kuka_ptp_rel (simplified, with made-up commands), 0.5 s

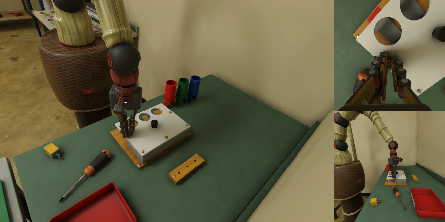R joints -11 22 37 90 0 31 -143, 569 105 85, -1 -1 -100, 43 90 -1, 7. Torso joints 300. Base. Camera 1033 8 581, -68 36 -64, 40 91 9

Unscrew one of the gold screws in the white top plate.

PTP_REL {A1 0.03, A2 -0.13, A3 0.14, A4 0.21, A5 0.41, A6 -0.51, A7 -21.05}
GRIP(24.6)
